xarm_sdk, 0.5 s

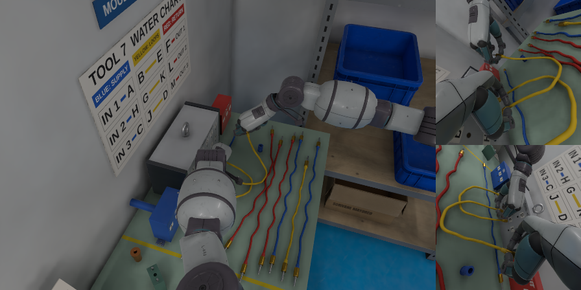R 781 -330 105, 40 -21 -89, 47 88 0, 1, tips 26 42 133, 27 70 136, 9 56 78. L 786 -156 42, 28 -1 -96, -33 94 -11, 0, tips 25 -42 134, 29 -66 136, 9 -54 87. Base. Camera 317 415 961, 43 -53 -73, -78 -62 0
right.set_servo_cartesian([781.0, -330.5, 104.8, -179.9, 26.9, 152.2])
right.set_gripper_position(7)
right.move_thumb(26.4, 41.6, 133.4)
right.move_index(27.2, 70.1, 135.6)
right.move_middle(8.7, 55.8, 78.4)
left.set_servo_cartesian([786.0, -156.5, 42.4, -173.5, 14.7, -158.9])
left.set_gripper_position(0)
left.move_thumb(24.6, -42.5, 133.7)
left.move_index(28.8, -66.4, 136.1)
left.move_middle(8.9, -54.0, 87.4)
base.move(0.0, 0.0, 0.0)

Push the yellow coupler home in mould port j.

right.set_servo_cartesian([781.0, -330.3, 105.2, -180.0, 26.9, 152.1])
right.set_gripper_position(0)
right.move_thumb(25.4, 54.6, 127.4)
right.move_index(29.7, 56.2, 126.7)
right.move_middle(8.7, 55.8, 78.3)
left.set_servo_cartesian([801.7, -150.3, 41.3, -173.5, 14.8, -159.0])
left.move_thumb(25.7, -53.9, 128.5)
left.move_index(29.8, -56.9, 130.4)
left.move_middle(8.9, -54.0, 80.3)
